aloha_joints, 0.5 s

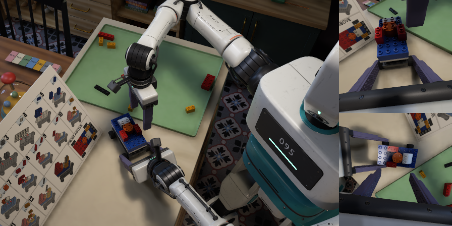R joints -43 93 53 125 -82 97 42, 328 -381 136, 0 0 -100, -6 -100 0, 80. L joints 75 -12 -102 72 85 -27 -9, 372 -330 20, -1 -77 -64, -100 1 0, 89. Torso joints 356. Base. Camera 658 230 1110, -34 -48 -81, -85 52 5
[1.307, -0.211, -1.786, 1.251, 1.489, -0.476, -0.152, 0.70, -0.749, 1.628, 0.925, 2.190, -1.437, 1.690, 0.729, 0.63, 0.356, 0.000, 0.000, 0.000]

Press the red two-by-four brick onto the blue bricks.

[1.313, -0.209, -1.785, 1.257, 1.484, -0.477, -0.141, 0.62, -0.745, 1.194, 1.122, 2.224, -1.594, 2.006, 0.655, 0.63, 0.354, 0.000, 0.000, 0.000]
